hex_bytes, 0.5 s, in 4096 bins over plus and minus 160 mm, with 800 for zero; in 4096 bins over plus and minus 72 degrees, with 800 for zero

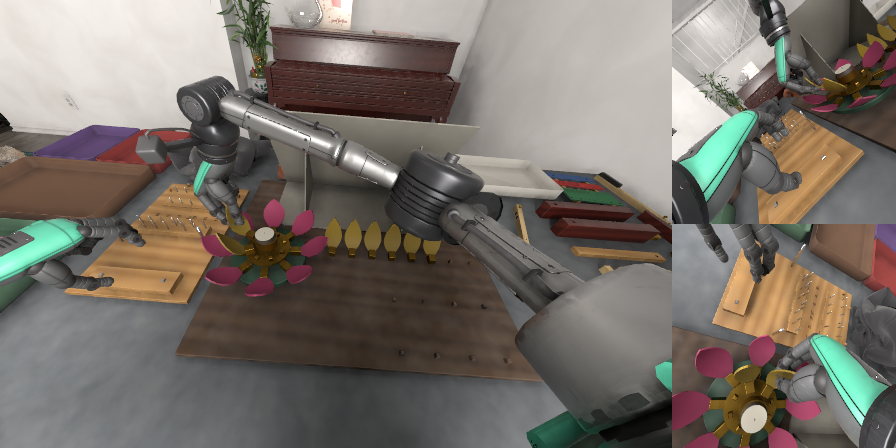R -186 331 331, 40 90 -18, -84 44 32, 0, tips 14 40 123, 22 53 125, 6 52 125, -10 43 56, -22 42 51. L -348 332 226, 15 91 39, -33 42 -84, 58, tips 15 -10 124, 24 -84 125, 6 -83 126, -10 -41 66, -21 -39 60. Base. Camera 428, 4 70 71, 100 -6 0

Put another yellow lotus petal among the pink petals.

7FE801826800800800FFF800800800800800800800800800800800800800800800800800800800800800631800800800800800800800800800800800800800800800800800800
